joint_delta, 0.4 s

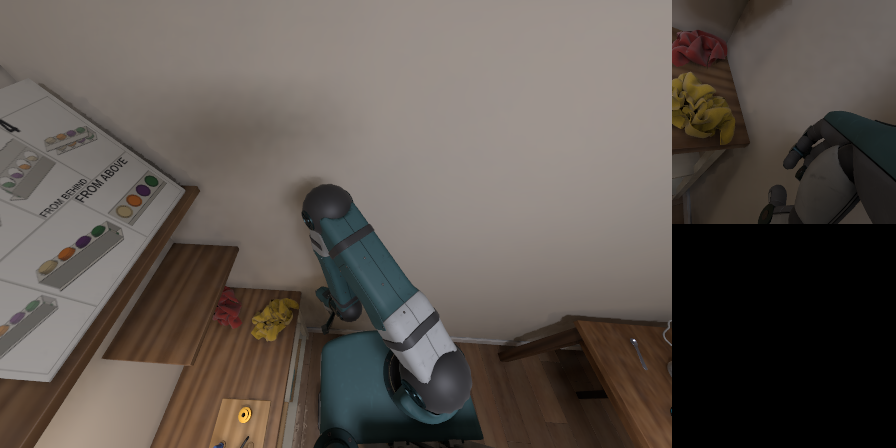R joints -36 58 142 -58 0, 320 205 1041, 0 0 -100, 82 58 0, 12, tips 17 28 106, 17 66 107, 6 43 74. Torso joints 966. Base. Camera 16 171 1912, 63 -1 -78, -2 -100 0

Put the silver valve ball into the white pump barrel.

R499500499502501501t500500501i500499500m500500500 B506501596
